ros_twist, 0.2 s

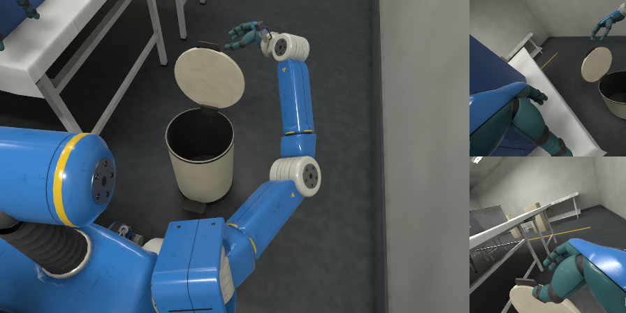R 746 -104 641, -2 88 -47, 100 1 -2, 45, tips 15 17 124, 21 77 125, 4 76 125. L 441 298 805, 0 0 -100, -100 0 0, 96, tips 15 12 123, 21 -106 124, 4 -106 125. Base. Camera -25 -290 1220, 54 11 -84, 24 -97 3

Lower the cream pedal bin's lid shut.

right_twist: {linear: {x: -0.001, y: 0.053, z: -0.032}, angular: {x: 0.00, y: 0.00, z: 0.00}}
right_gripper: {position: 0.029}
right_thumb: {thumb_x: 0.001, thumb_y: 0.031, thumb_z: 0.003}
right_index: {index_x: 0.000, index_y: -0.053, index_z: 0.000}
right_middle: {middle_x: 0.000, middle_y: -0.051, middle_z: 0.000}
left_twist: {linear: {x: 0.000, y: 0.000, z: 0.000}, angular: {x: 0.00, y: 0.00, z: 0.00}}
left_gripper: {position: 0.096}
left_thumb: {thumb_x: 0.000, thumb_y: 0.000, thumb_z: 0.000}
left_index: {index_x: 0.000, index_y: 0.000, index_z: 0.000}
left_middle: {middle_x: 0.000, middle_y: 0.000, middle_z: 0.000}
cmd_vel: {linear: {x: 0.000, y: 0.000}, angular: {z: 0.00}}
